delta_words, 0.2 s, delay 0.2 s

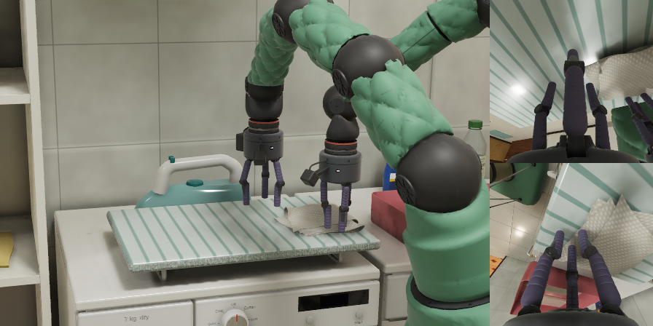R 191 505 1558, 0 100 0, -98 0 22, 26. L 42 485 1661, 0 100 0, 93 0 37, 61. Camera 592, 0 24 97, 100 -1 0

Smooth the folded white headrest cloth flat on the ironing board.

R left 8 up 11 away 1 cw 10 open 19 L right 12 down 11 away 11 cw 18
